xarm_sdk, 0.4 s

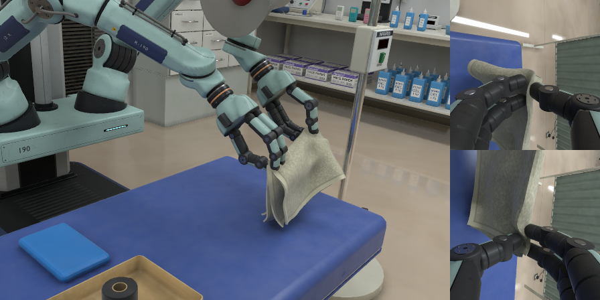R 851 80 175, 74 17 -65, 66 1 75, 0, tips 0 -14 175, 15 8 176, -15 9 178. L 828 254 205, 71 17 -68, 69 2 72, 2, tips 0 17 174, 15 -7 175, -15 -8 176. Camera 1395 -731 569, -60 71 -36, 74 66 7
right.set_servo_cartesian([851.2, 80.0, 174.8, 131.0, -6.1, 97.8])
right.set_gripper_position(0)
right.move_thumb(0.0, -14.1, 174.5)
right.move_index(15.2, 7.8, 176.3)
right.move_middle(-15.2, 9.2, 178.1)
left.set_servo_cartesian([828.2, 254.3, 205.4, 133.5, -6.0, 97.9])
left.set_gripper_position(9)
left.move_thumb(0.0, 16.7, 174.5)
left.move_index(15.2, -6.9, 175.4)
left.move_middle(-15.2, -8.1, 175.7)

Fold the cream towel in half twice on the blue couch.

right.set_servo_cartesian([878.2, 85.8, 171.5, 129.9, -7.3, 98.0])
right.move_thumb(0.0, 8.5, 163.0)
right.move_index(15.2, -8.3, 168.4)
right.move_middle(-15.2, -12.6, 167.0)
left.set_servo_cartesian([855.3, 259.2, 210.8, 131.4, -7.6, 98.1])
left.set_gripper_position(0)
left.move_thumb(0.0, -5.1, 163.8)
left.move_index(15.2, 8.9, 167.8)
left.move_middle(-15.2, 7.4, 168.6)
